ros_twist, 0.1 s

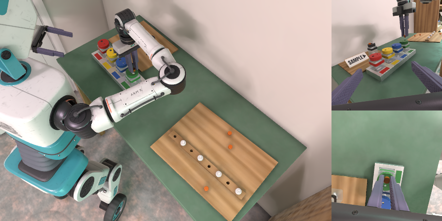R 438 -179 134, -1 -1 -100, -90 43 0, 16. L 444 202 118, 33 -92 -21, -94 -33 0, 128. Base. Camera -199 -640 996, 48 23 -84, 43 -90 0

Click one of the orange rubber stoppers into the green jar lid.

right_twist: {linear: {x: 0.002, y: 0.007, z: -0.017}, angular: {x: 0.00, y: 0.00, z: 0.00}}
right_gripper: {position: 0.009}
left_twist: {linear: {x: 0.000, y: 0.000, z: 0.000}, angular: {x: 0.00, y: 0.00, z: 0.00}}
left_gripper: {position: 0.128}
cmd_vel: {linear: {x: 0.000, y: 0.000}, angular: {z: 0.00}}
